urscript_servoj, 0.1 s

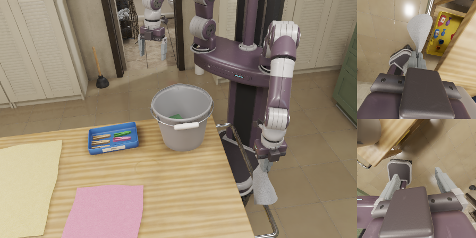R joints 11 -3 7 119 2 49 -28, 374 -243 1045, 15 0 -99, 26 -96 4, 94. L joints 23 49 9 73 1 50 21, 514 380 847, -3 -3 -100, 72 -70 0, 5. Torso joints 647. Camera 1236 605 1658, -59 -50 -63, -61 79 -5
servoj([0.1935, -0.0545, 0.1308, 2.0695, 0.0405, 0.8480, -0.4853]) # right
rq_move(0) # right
servoj([0.4084, 0.8624, 0.1636, 1.2759, 0.0251, 0.8741, 0.3734]) # left
rq_move(242) # left
set_torso([0.647])

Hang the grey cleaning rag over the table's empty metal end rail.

servoj([0.4028, 0.8926, 0.1597, 1.2530, 0.0322, 0.9003, 0.3658]) # left
rq_move(249) # left
